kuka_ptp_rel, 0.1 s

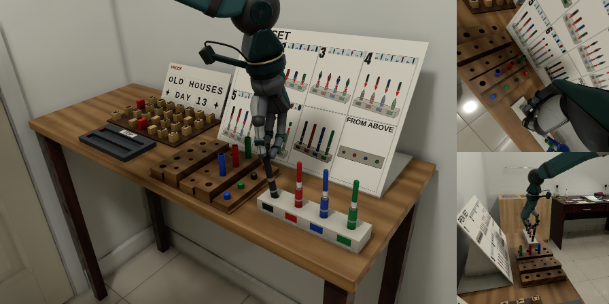R joints 17 47 70 53 -48, 644 -192 926, -37 -35 -86, 78 38 -50, 9, tips 14 33 124, 25 58 126, 6 56 124. Torso joints 605. Camera 322 -692 1257, 39 78 -48, 88 -48 -7

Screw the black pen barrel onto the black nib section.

PTP_REL {A1 -0.05, A2 -0.27, A3 0.47, A4 -0.51, A5 0.14}
GRIP(0.0)
